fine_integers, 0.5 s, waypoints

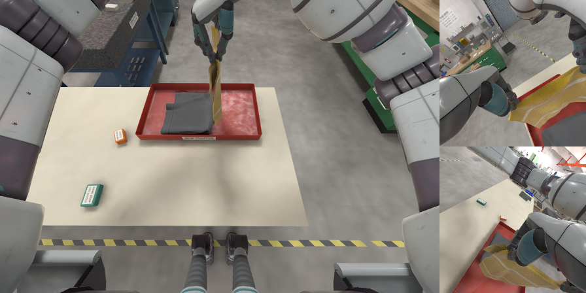R 616 18 377, 1 0 -100, 0 100 0, 0, tips 20 44 154, 30 62 155, 5 63 155. L 821 3 373, 0 1 -100, 1 100 1, 0, tips 19 -54 152, 31 -61 154, 5 -56 152. Base. Head 0 62. Camera 176 0 632, 47 0 -88, 0 -100 0
61586,1832,37685,-62,31343,-24,0,1956,4388,15364,3047,6157,15462,541,6259,15460,82059,341,37283,-190,-31379,-87,0,1916,-5386,15180,3054,-6050,15429,470,-5596,15171,0,0,0,7,10835

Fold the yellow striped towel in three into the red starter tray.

61558,1842,37707,-62,31342,-29,0,2666,8496,13551,2776,3552,14185,685,4957,14738,82061,348,37305,-192,-31386,-87,44,2622,-8687,13509,2778,-3502,14163,683,-4993,14776,-15,24,1,-14,10821
